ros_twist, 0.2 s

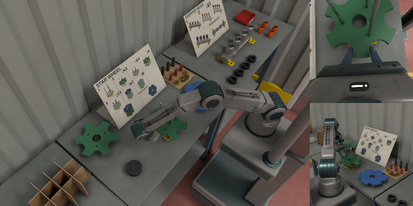R 457 381 55, 0 -55 -83, -100 0 0, 49. Base. Camera -12 969 1308, 38 -47 -80, -76 -65 1

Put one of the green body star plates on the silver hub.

twist: {linear: {x: -0.003, y: -0.002, z: -0.041}, angular: {x: 0.00, y: 0.00, z: 0.00}}
gripper: {position: 0.040}
cmd_vel: {linear: {x: 0.000, y: 0.000}, angular: {z: 0.00}}
